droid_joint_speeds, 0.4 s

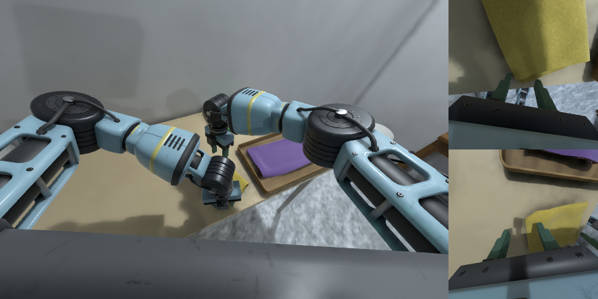R joints 108 -5 -105 53 -79 80 102, 536 42 71, -13 -1 -99, -70 -70 10, 55. L joints 110 15 -114 114 -105 66 -68, 348 16 36, 1 -5 -100, 15 -99 5, 47. Torso joints 437. Base. Head 3 52. Camera 173 4 562, 62 3 -78, 5 -100 0

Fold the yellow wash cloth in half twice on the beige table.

[0.00, 0.00, 0.00, 0.00, 0.00, 0.00, 0.00, 0.50, -0.03, 0.02, -0.02, 0.00, -0.05, -0.06, -0.06, 0.60, 0.000, 0.000, 0.000, 0.000, 0.00, 0.00]
